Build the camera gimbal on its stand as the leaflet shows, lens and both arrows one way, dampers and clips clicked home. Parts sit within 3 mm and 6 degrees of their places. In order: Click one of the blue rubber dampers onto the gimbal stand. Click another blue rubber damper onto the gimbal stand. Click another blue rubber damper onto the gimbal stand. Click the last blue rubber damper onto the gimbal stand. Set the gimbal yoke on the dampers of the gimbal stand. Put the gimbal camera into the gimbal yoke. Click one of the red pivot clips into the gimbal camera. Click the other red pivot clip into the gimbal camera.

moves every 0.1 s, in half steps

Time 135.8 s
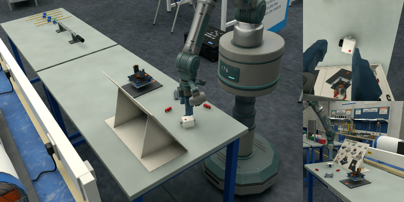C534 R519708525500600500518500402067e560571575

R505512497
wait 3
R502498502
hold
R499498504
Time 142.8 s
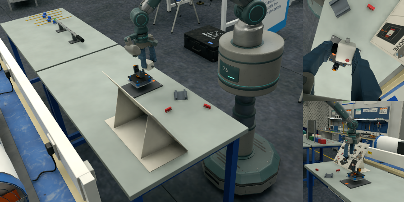C534 R470681598500600499429499429055e544559618

R459494567501528499500
R457496566500528500500
R458502566500520503500
R461508561502510501500
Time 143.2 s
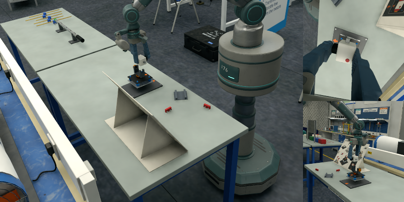C534 R461681612500600499417500444055e539563625

R474522543
R487532523
R498526506501500503500
R503514499
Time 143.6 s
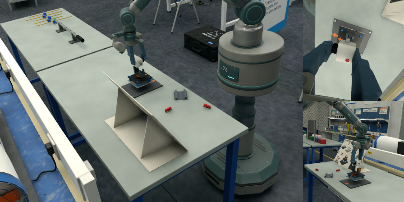C534 R456687619500600500416500445055e534568628

hold
R503500499
hold
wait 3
R506496499
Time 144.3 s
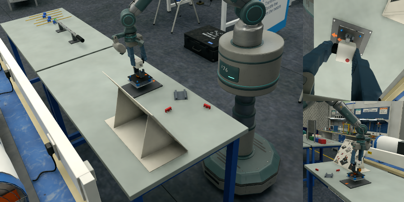C534 R456688619500600500416500446055e534568628

R507496497
hold
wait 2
R501498498
R500500496
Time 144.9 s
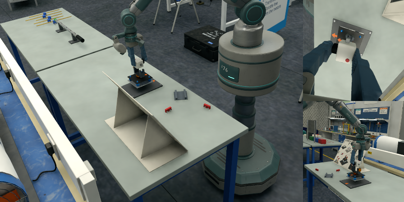C534 R457688618500600500416500446055e534568628

R500502496
R502502497
R503504499
R503506499
